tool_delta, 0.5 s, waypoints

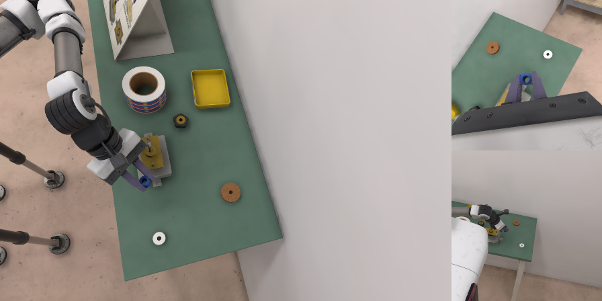R -92 667 169, 51 78 -35, -56 0 -83, 21. Camera 805, 14 92 35, 99 -15 0

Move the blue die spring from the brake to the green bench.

R473554593505500493489
